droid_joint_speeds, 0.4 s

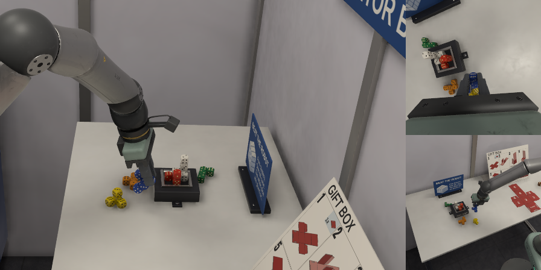R joints 80 33 55 114 -55 40 -91, 447 -321 101, 19 -23 -95, -97 -17 -15, 18. Torso joints 522. Base. Camera -645 -651 843, 86 17 -48, 24 -97 9

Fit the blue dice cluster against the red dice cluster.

[-0.55, -0.17, -0.44, 0.01, -0.82, -0.09, 0.69, 0.90, 0.000, 0.000, 0.000, 0.000]
